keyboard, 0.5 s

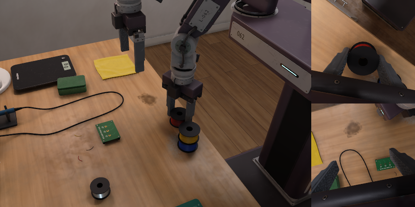R -65 463 753, 0 100 0, 40 0 -91, 110. L 78 640 692, 0 100 -1, 73 0 -68, 58. Camera 662, 0 65 76, 100 -1 0

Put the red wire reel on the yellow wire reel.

L> r60 x10
